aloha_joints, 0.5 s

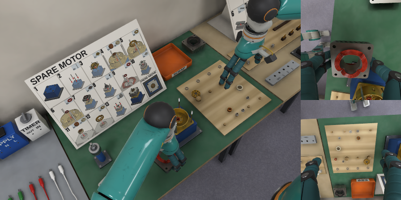R joints 121 89 -63 115 114 -104 -18, 433 -266 174, 1 0 -100, 24 97 0, 126, tips 0 -75 145, 12 74 147, -12 74 147. L joints 122 56 -74 106 -78 92 73, 475 77 76, -1 0 -100, 100 -8 -1, 73, tips 0 46 145, 12 -45 147, -12 -45 146. Torso joints 356. Base. Camera 277 262 778, 44 -36 -82, -75 -65 -11
[2.132, 0.976, -1.300, 1.850, -1.360, 1.602, 1.276, 0.58, 0.000, 0.046, 0.145, 0.012, -0.045, 0.147, -0.012, -0.045, 0.146, 2.115, 1.557, -1.094, 2.013, 1.983, -1.810, -0.310, 1.00, 0.000, -0.075, 0.145, 0.012, 0.074, 0.147, -0.012, 0.074, 0.147, 0.356, 0.000, 0.000, 0.000]

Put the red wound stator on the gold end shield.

[2.326, 0.789, -1.257, 1.534, -1.243, 1.758, 1.124, 0.46, 0.000, 0.009, 0.136, 0.012, -0.014, 0.141, -0.012, -0.014, 0.141, 2.116, 1.558, -1.093, 2.012, 1.984, -1.811, -0.311, 1.00, 0.000, -0.075, 0.146, 0.012, 0.074, 0.147, -0.012, 0.074, 0.147, 0.355, 0.000, 0.000, 0.000]
